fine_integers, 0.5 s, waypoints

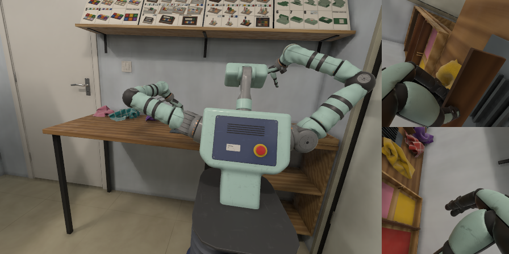R 456 -152 1134, 46 -17 -87, 57 81 15, 81, tips 13 -10 103, 18 89 104, 3 90 105. L 535 364 899, 38 1 -93, -4 100 0, 1, tips 12 -31 104, 18 -44 106, 3 -45 105. Base. Camera -656 111 1158, 95 13 -27, 15 -99 6
45591,-15178,113446,8477,24935,-130,8060,1260,-1031,10331,1782,8902,10427,340,8951,10525,53517,36442,89876,-535,27558,77,145,1221,-3055,10387,1754,-4386,10560,314,-4534,10520,0,0,0

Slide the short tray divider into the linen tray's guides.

45594,-15224,113439,8476,24937,-123,8060,1259,-1023,10334,1784,8896,10429,338,8944,10527,58954,22868,91089,-8733,26237,1642,0,1403,-4264,9964,1732,-3414,10165,413,-4145,10326,-4,18,4
